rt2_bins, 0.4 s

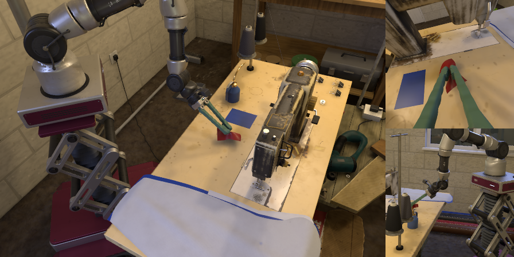R 572 -211 58, 53 -56 -64, -72 -69 0, 1. Camera 264 -966 856, 16 70 -70, 96 -28 -5

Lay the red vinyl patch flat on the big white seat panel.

0 124 123 142 128 128 128 255
